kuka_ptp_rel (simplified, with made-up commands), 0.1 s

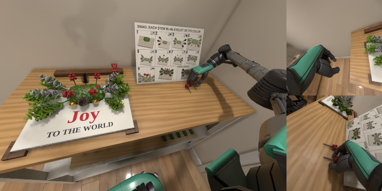R joints 103 72 -92 41 129 -102 -98, 464 -564 815, -15 7 -99, 30 95 2, 12, tips 15 28 125, 15 65 126, 6 44 74, -10 40 66, -21 39 59. L joints 154 83 -97 130 82 -100 62, 443 314 1054, 9 4 -100, -94 -34 -10, 10, tips 15 -29 125, 16 -65 126, 6 -43 74, -10 -40 66, -22 -39 60. Torso joints 131. Base. Head -26 32. Camera 202 -39 1163, 58 -37 -72, -42 -90 12

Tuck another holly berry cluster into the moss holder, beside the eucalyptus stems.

R: PTP_REL {A1 0.04, A2 -0.03, A3 0.05, A4 -0.05, A5 -0.05, A6 -0.05, A7 0.03}
R: GRIP(10.5)
R: SET_thumb({thumb_x -0.1, thumb_y 1.0, thumb_z -0.1})
L: GRIP(9.9)
